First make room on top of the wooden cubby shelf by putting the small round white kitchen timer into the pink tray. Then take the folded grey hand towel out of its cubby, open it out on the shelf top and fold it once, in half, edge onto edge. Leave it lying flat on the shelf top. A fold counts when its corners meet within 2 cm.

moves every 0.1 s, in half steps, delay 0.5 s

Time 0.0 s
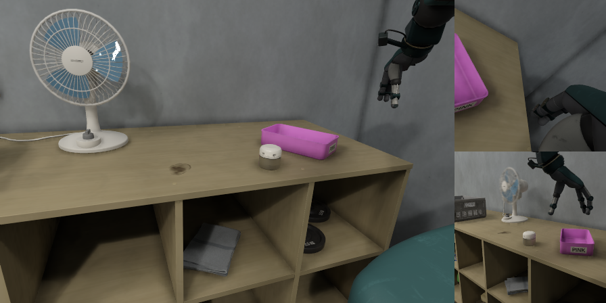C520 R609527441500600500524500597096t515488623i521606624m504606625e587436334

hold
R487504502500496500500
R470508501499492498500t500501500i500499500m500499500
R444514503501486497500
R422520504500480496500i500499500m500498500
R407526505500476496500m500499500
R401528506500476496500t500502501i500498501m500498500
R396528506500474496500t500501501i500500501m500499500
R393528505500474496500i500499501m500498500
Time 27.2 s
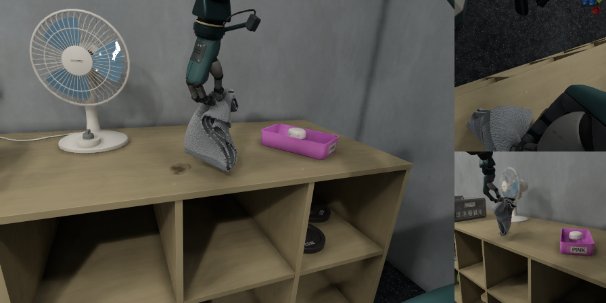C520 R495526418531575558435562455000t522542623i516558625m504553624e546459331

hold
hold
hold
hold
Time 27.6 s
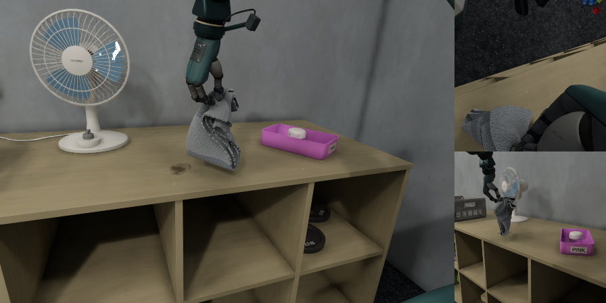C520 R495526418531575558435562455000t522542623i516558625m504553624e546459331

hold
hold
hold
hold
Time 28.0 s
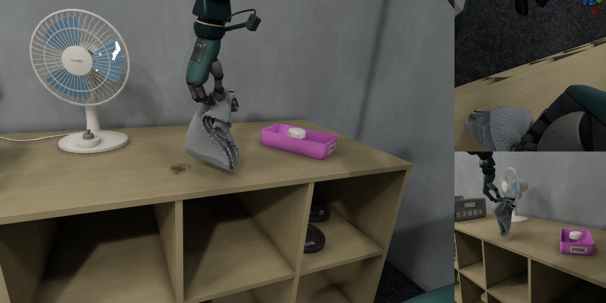C520 R495526418531575558435562455000t522542623i516558625m504553624e546459331

hold
hold
hold
Ri504478491
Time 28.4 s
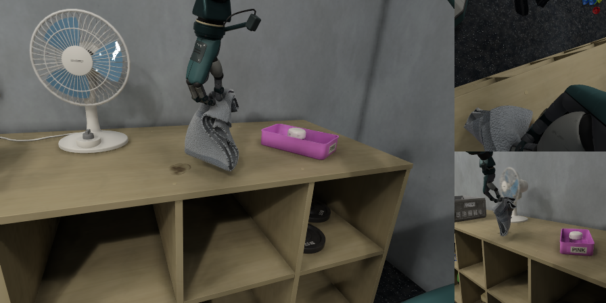C520 R495526418531575558435562455000t522542623i516558625m504553624e546459331

hold
hold
hold
hold
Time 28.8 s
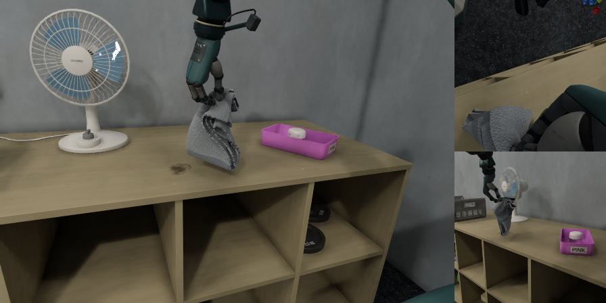C520 R495526418531575558435562455000t522542623i516558625m504553624e546459331

hold
hold
hold
hold
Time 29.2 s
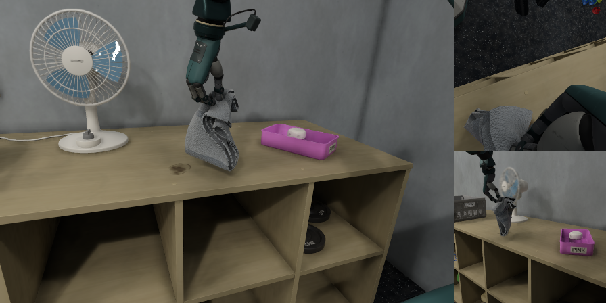C520 R495526418531575558435562455000t522542623i516558625m504553624e546459331

hold
hold
hold
hold
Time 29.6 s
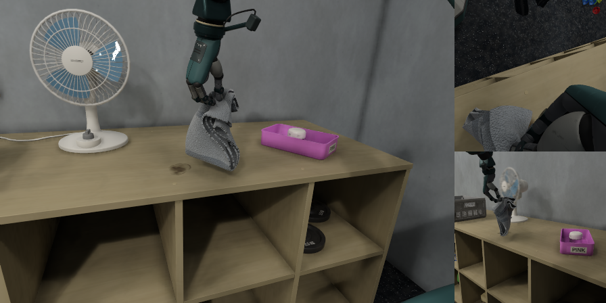C520 R495526418531575558435562455000t522542623i516558625m504553624e546459331

hold
hold
hold
hold
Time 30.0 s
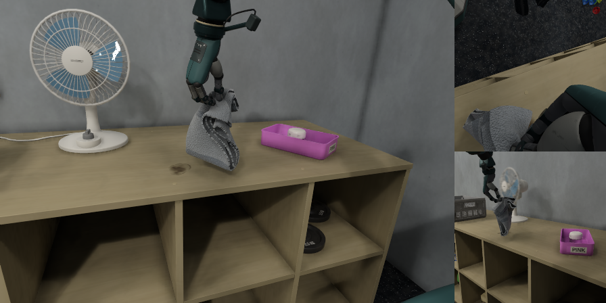C520 R495526418531575558435562455000t522542623i516558625m504553624e546459331

R500504500
R495520498500498500500
R487540495
R474560493
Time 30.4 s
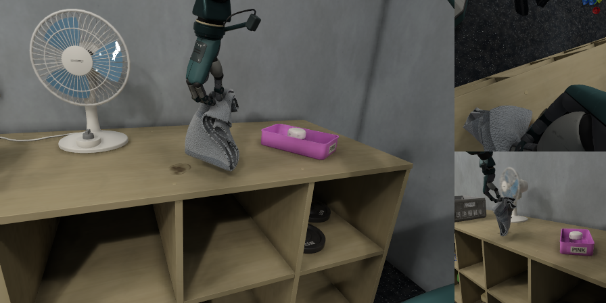C520 R495526418531575558435562455000t522542623i516558625m504553624e546459331

R463574489
R453574485499502503500
R446570484499506503500
R438562483498508505500
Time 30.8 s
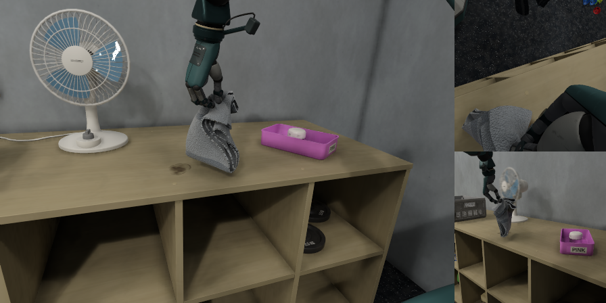C520 R494529418531575558436562455000t522542623i516558625m504553624e546460331

R433558481497510504500
R430548480497510504500
R430542480497510504500
R430538480498510505500
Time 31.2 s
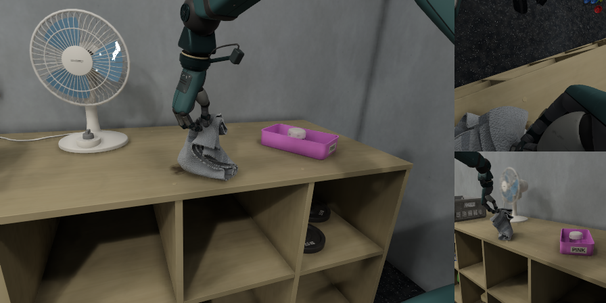C520 R486543415531576557435561455000t522542623i516558625m504553624e541463333

R430536480497510504500
R433530481497510504500
R436526482497510504500
R440520482497510504500
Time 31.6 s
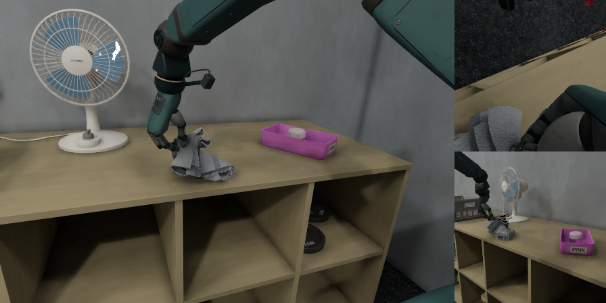C520 R473555412533578553430558458000t522542623i516558625m504553624e533471336

R442518481497510504500
R448514485497510504500
R456512488497508504500
R474508493499506503500
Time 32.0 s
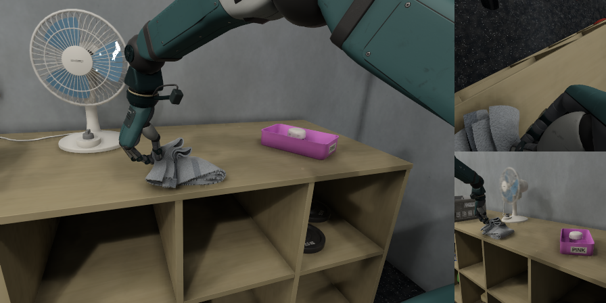C520 R459562408535580549426555462000t522542623i516558625m504553624e524480338

hold
hold
hold
R497502490503506505500
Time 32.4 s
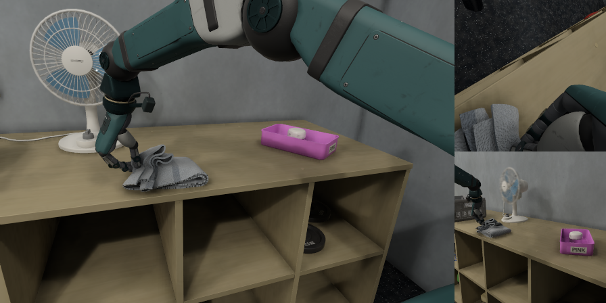C520 R448565404536582544422553467000t522542623i516558625m504553624e517490338

R493506481503512510500t497520491i503481493m501496498
R489506481503516512500t495504498i504492497m500503500
R485506492502516513500t494493501i504500500m500507501
R482504495502516513500t493487501i503507500m500510501
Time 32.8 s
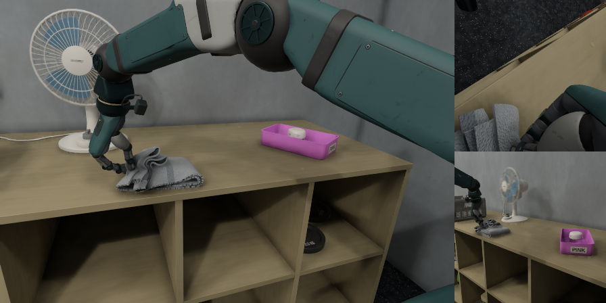C520 R445566404536582543421552468000t522542623i516558625m504553624e515493338

R480504496502516513500t493490501i503505500
R479506497502516513500t496489500i502509500m500508500
R479504497503516514500t499495500i501504500m500504500
R478504495501516515500t501495500i499506500m500505500
